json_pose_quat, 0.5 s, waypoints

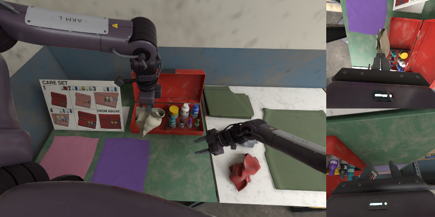R 457 -55 72, -19 68 -71, -96 -26 0, 50. L 445 175 316, 0 0 -100, 97 26 0, 3. Base. Head 17 52. Camera 129 23 758, 59 18 -79, 30 -96 0
{"right": {"position": [0.457, -0.055, 0.072], "rotation": [0.233, -0.734, 0.560, 0.305], "gripper": 0.050}, "left": {"position": [0.445, 0.175, 0.316], "rotation": [0.003, -0.610, -0.793, 0.000], "gripper": 0.003}, "base": [0.000, 0.000, 0.000], "head": [0.300, 0.902]}

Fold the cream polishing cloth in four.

{"right": {"gripper": 0.060}, "left": {"position": [0.390, 0.121, 0.312], "rotation": [-0.002, -0.607, -0.795, 0.000], "gripper": 0.000}, "head": [0.301, 0.902]}
